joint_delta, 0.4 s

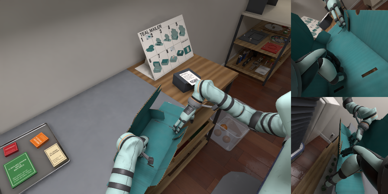R joints 29 35 -10 111 109 -114 -4, 430 -174 877, 0 0 -100, 15 99 0, 81, tips 13 -10 103, 17 90 104, 3 90 105. L joints 49 33 -42 100 81 -81 16, 483 39 849, -1 1 -100, -44 90 1, 3, tips 15 -28 89, 15 -50 89, 6 -37 61. Torso joints 235. Base. Camera 170 332 1575, 52 -51 -68, -70 -72 0

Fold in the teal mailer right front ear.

R464504498566453525564500t501501500i502499501m500500500 L516497496459571496384502t499501501i500498502m500500499 B500500500
